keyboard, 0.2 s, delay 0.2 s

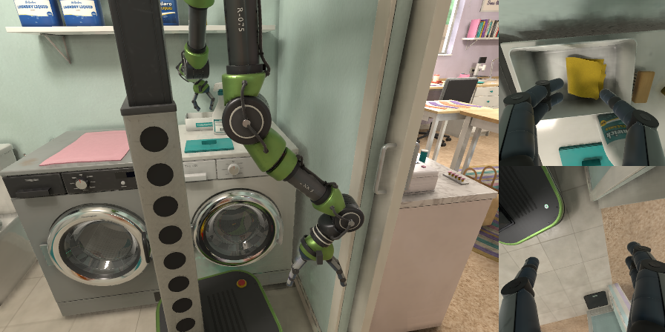R 180 611 564, 8 100 0, 100 -8 -2, 126, tips 0 -75 146, 12 74 147, -12 74 147. L -262 313 1535, 5 99 11, 100 -5 -2, 53, tips 0 36 146, 12 -35 147, -12 -35 147. Base. Camera 1282, -1 41 91, 100 2 0

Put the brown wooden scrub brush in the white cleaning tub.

L> d6 r1 w3 i2 e7 j3
